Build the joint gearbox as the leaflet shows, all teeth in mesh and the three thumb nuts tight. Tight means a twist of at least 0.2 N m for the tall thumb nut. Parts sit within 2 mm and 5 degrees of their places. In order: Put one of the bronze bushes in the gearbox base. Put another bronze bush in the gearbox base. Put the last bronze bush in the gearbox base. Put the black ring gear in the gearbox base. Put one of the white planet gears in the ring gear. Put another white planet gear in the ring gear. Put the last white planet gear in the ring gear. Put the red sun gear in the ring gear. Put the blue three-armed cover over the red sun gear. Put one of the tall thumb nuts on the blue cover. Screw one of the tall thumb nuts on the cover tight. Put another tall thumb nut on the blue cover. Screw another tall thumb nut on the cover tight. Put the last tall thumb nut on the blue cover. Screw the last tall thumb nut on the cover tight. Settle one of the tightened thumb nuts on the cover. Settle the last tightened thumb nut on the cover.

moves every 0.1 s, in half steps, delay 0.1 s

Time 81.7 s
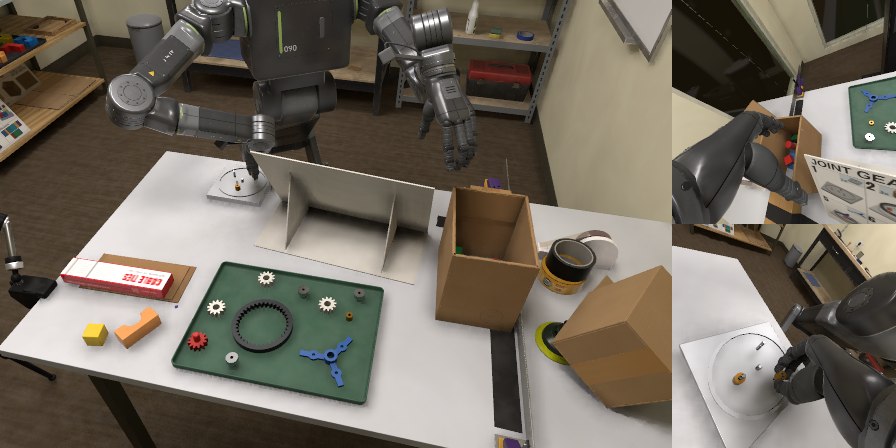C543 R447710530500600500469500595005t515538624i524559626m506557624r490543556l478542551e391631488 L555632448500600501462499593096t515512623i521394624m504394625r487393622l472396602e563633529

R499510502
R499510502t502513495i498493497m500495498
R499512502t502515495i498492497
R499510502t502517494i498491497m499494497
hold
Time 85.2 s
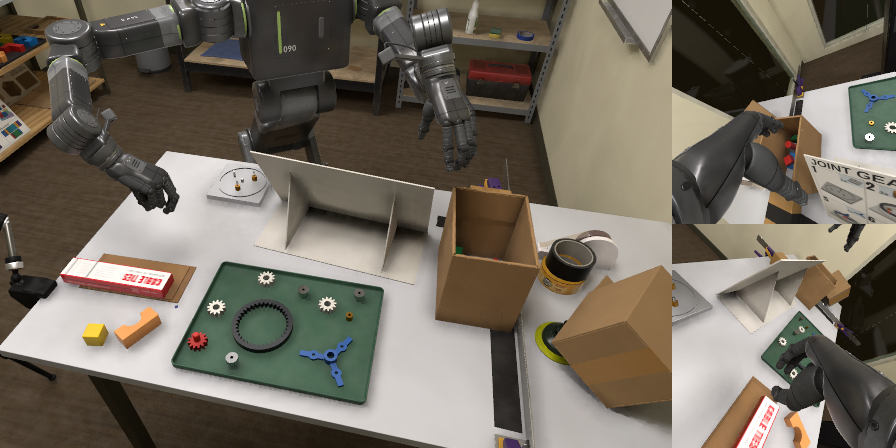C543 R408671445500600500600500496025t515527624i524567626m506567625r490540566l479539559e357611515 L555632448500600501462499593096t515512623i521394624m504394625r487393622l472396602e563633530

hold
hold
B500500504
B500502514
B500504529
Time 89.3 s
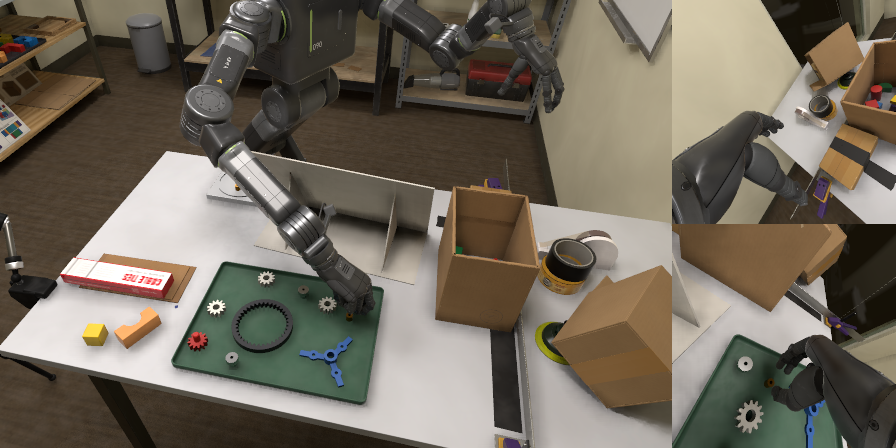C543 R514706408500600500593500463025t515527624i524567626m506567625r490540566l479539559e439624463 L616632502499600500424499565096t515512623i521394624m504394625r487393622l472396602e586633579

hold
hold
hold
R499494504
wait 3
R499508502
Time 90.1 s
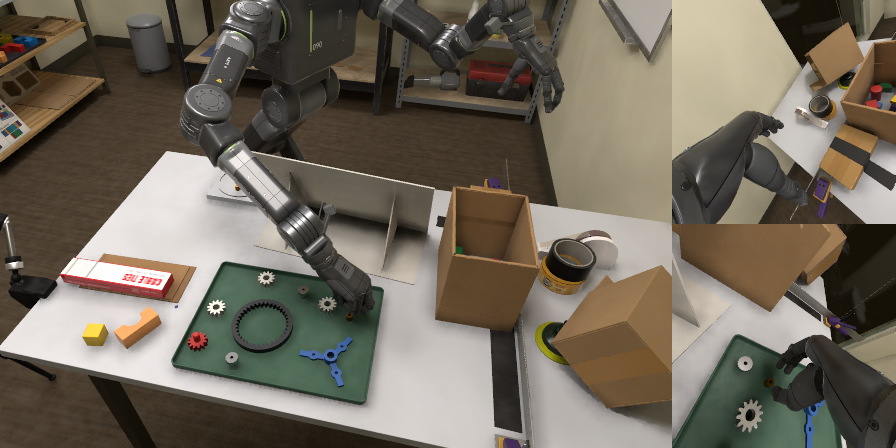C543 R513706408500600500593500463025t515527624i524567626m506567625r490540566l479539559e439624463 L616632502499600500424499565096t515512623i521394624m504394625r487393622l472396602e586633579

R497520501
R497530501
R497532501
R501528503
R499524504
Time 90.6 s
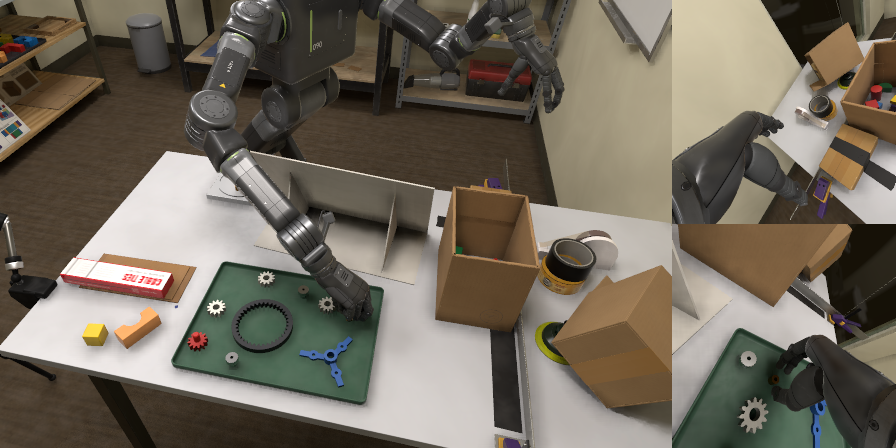C543 R513713408500600500593500463025t515527624i524567626m506567625r490540566l479539559e441628464 L616632502499600500424499565096t515512623i521394624m504394625r487393622l472396602e586633579

R499514502
R499508502
hold
hold
hold
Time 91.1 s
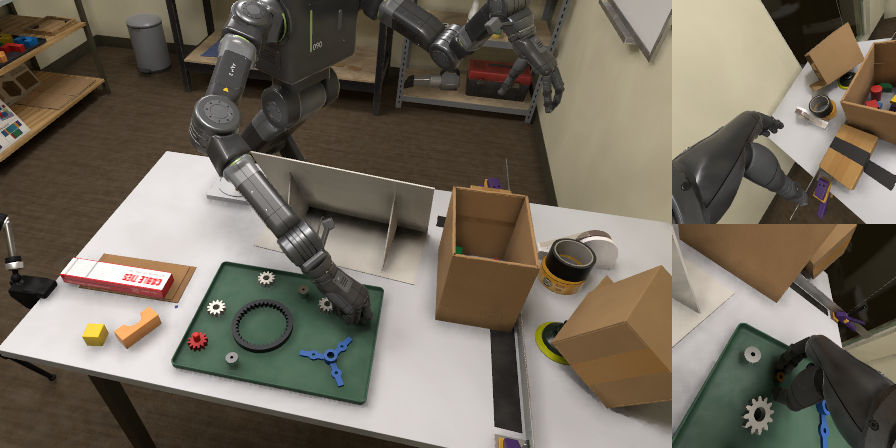C543 R513715408500600500593500463025t515527624i524567626m506567625r490540566l479539559e442630464 L616632502499600500424499565096t515512623i521394624m504394625r487393622l472396602e586633579

R500496504500502500500t500503500i500496500m500498500
Rt500506500i500494500m500495500
Ri500494500
Rt500505500i500494500m500495500
Rt500505500i500494500m500495500
Rt500505500i500494500m500495500
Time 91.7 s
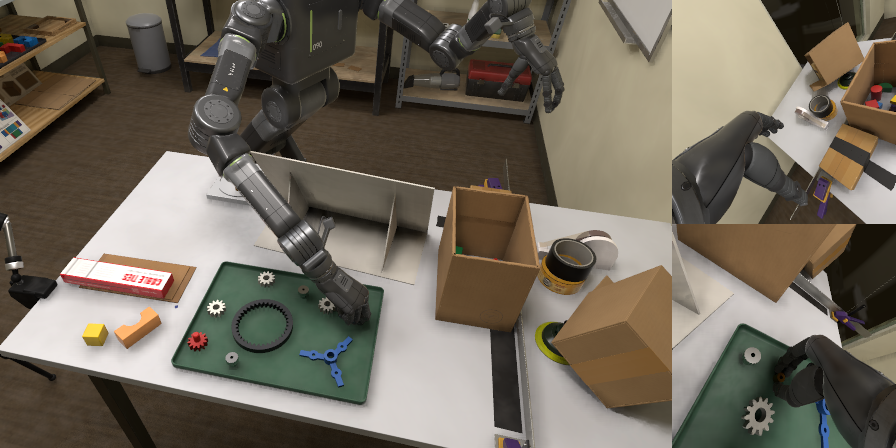C543 R513715408500600500593500462010t515534625i524559626m506560625r490540566l479539559e442630464 L616632502499600500424499565096t515512623i521394624m504394625r487393622l472396602e586633579

Rt501500500i499498500m500495500
Ri499499499m500495500
Rt501506498i499495498m500499499
Rt501512496i499493498m500499498r500500498l500500499
Rt500512497r500500497l501500497
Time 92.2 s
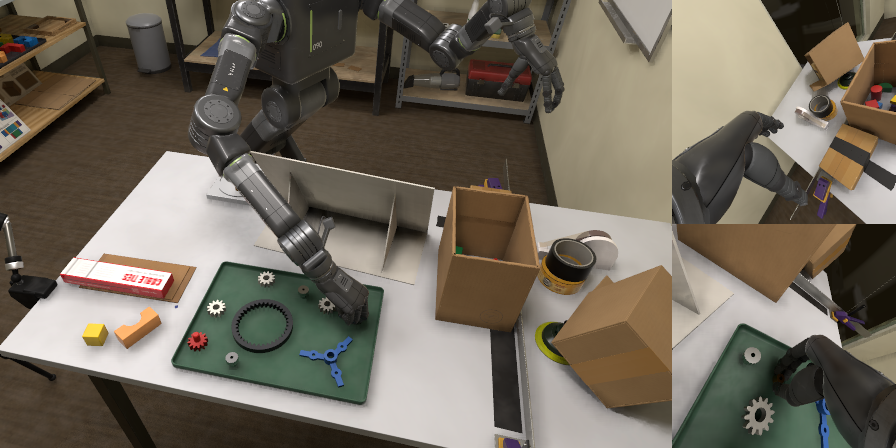C543 R513715408500600500593500462007t515534624i524557626m506557625r490540566l479539559e442630464 L616632502499600500424499565096t515512623i521394624m504394625r487393622l472396602e586633579

R501486503m500498499
R501468503500498500500t502509498m500497499r500500497l501501497
R500438504500496500500i498493498r500500497e481462493
R499408508500492500500r500500497l500500498e471448493
R491388522500484500500r500500497l500500498e453442498
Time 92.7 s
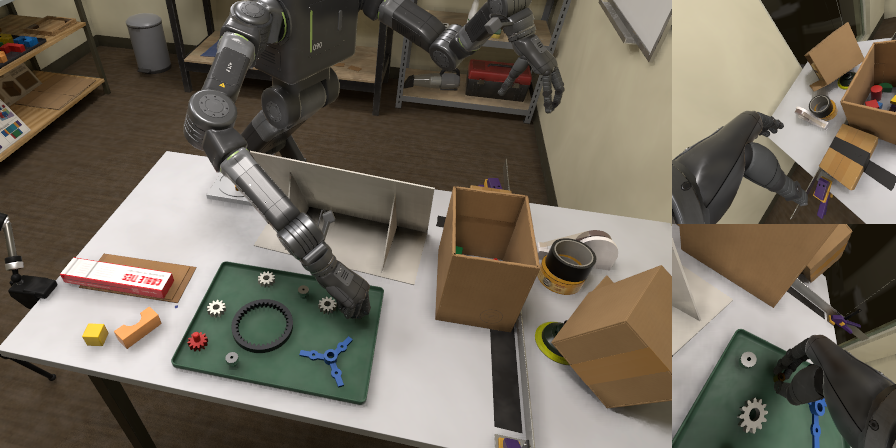C543 R513706408500600500594500465006t514536624i524557626m506557625r490540561l479540555e438624463 L616632502499600500424499565096t515512623i521394624m504394625r487393622l472396602e586634579

R481382546501472498500t503510497m500496498l500500498e437446507
R474392565501464498500t503511497i498492497r500501497l500501498
R474412569500464500500t503512496m500495498l500501498
R480438555500472500500
R490468530500484500500r499501499l500501499
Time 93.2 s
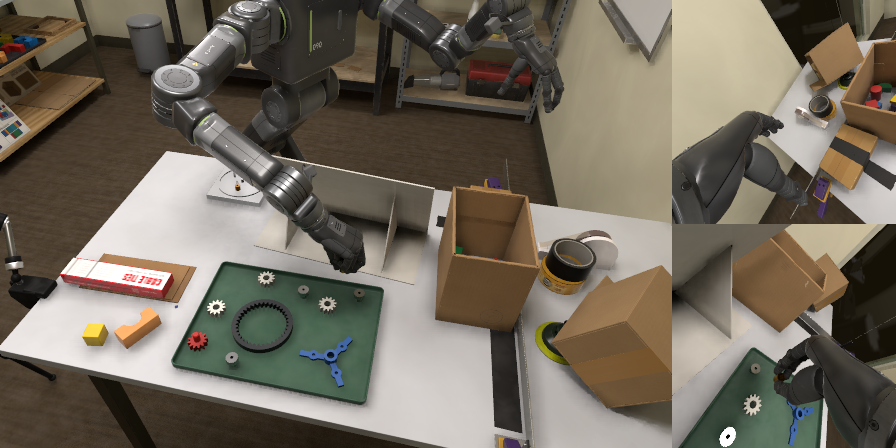C543 R508683420501600499599499488006t514536624i524557626m506557625r491541557l479541552e424614466 L615632503499600500424499565096t515512623i521394624m504394625r487393622l472396602e586633579

hold
hold
R501498503502500501500r500501499
hold
hold
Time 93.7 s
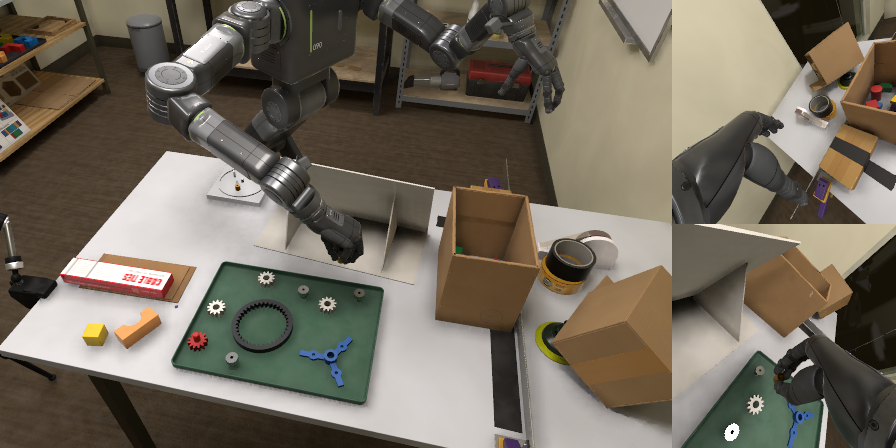C543 R508683421500600500600500491006t514536624i524557626m506557625r490542556l478542551e423614466 L616632502499600500424499565096t515512623i521394624m504394625r487393622l472396602e586633579

B500500499
B500499492
B499497479
B499495464
B498494450
B498493438
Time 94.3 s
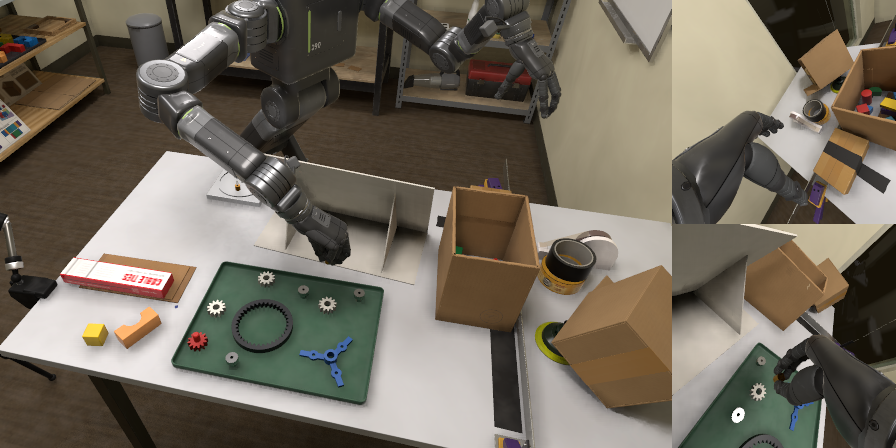C543 R495682419500600500599500483006t514536624i524557626m506557625r490542556l478542551e411614471 L608632492499600500429499571096t515512623i521394624m504394625r487393622l472396602e583633568

B497492430
B497491426
B497491425
B497491427
B497492434
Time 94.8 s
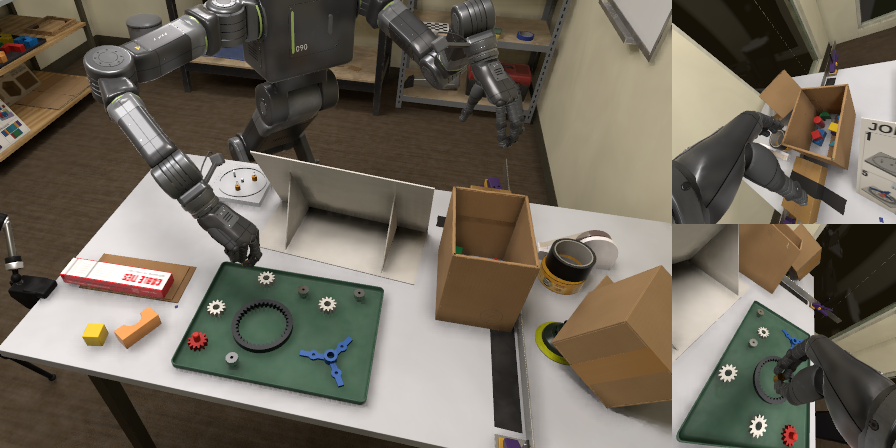C543 R447683420500600500591500459006t514536624i524557626m506557625r490542556l478542551e379614492 L575632462500600501449499586096t515512623i521394624m504394625r487393622l472396602e570633541

B498493443
B499495456
B499496469
B499498485
hold
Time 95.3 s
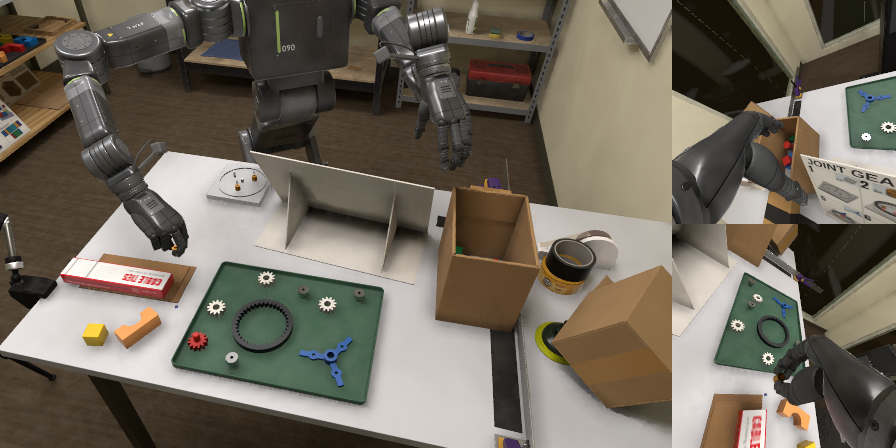C543 R417683427500600500583499444006t514536624i524557626m506557625r490542556l478542551e364614507 L550632447500600501465499594096t515512623i521394624m504394625r487393622l472396602e561633528

R501496503
hold
hold
hold
hold
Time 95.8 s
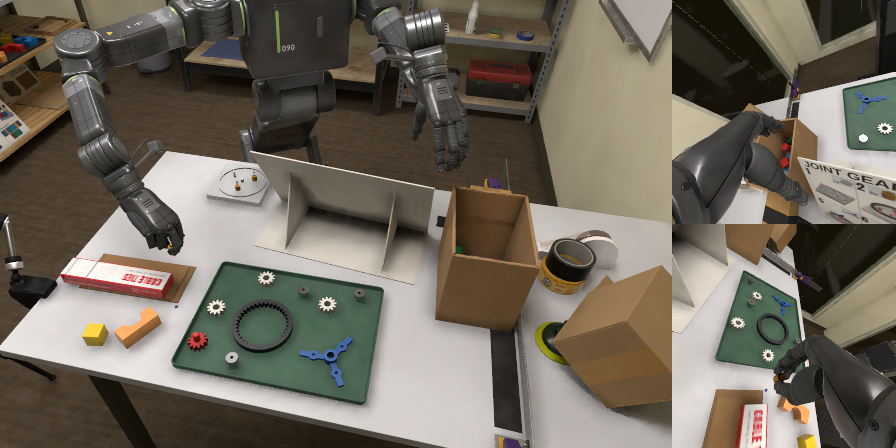C543 R417682427500600500583500444006t514536624i524557626m506557625r490542556l478542551e364614507 L550632447500600501465499594096t515512623i521394624m504394625r487393622l472396602e561633528

hold
hold
R506498524500488500500
R508502549500474500500
R511508584500454500500
